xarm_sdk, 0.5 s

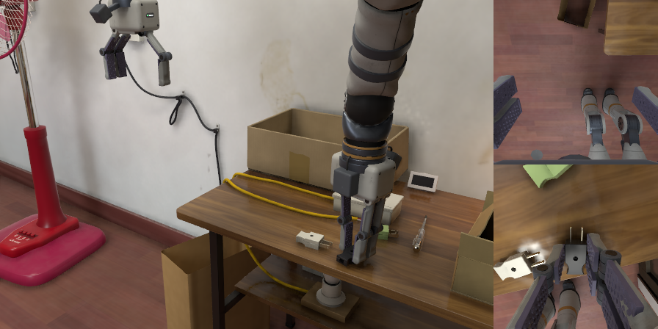R 496 -259 528, 0 0 -100, -27 -96 0, 24. L 468 180 742, 0 0 -100, 0 -100 0, 120. Camera -112 -482 910, 76 54 -37, 58 -81 0
right.set_servo_cartesian([496.0, -259.0, 528.0, 179.9, -0.1, -16.0])
right.set_gripper_position(172)
left.set_servo_cartesian([467.8, 180.4, 741.9, 179.9, 0.1, 0.1])
left.set_gripper_position(850)

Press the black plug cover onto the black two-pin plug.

right.set_servo_cartesian([496.3, -259.1, 528.6, 179.9, -0.2, -16.0])
right.set_gripper_position(304)
left.set_servo_cartesian([467.9, 180.4, 741.8, 179.9, 0.2, 0.1])
